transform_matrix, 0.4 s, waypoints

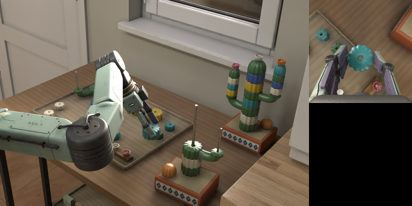R 685 -217 97, 33 -38 -86, -74 -67 0, 54. Base. Camera -208 -955 860, 67 54 -50, 64 -77 3
matrix: 0.581 -0.742 0.335 0.685 -0.640 -0.671 -0.375 -0.217 0.503 0.004 -0.864 0.097; gripper: 0.054
base: 0.000 0.000 0.000

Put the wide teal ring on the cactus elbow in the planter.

matrix: 0.506 -0.813 0.288 0.662 -0.698 -0.582 -0.416 -0.304 0.506 0.009 -0.862 0.223; gripper: 0.048
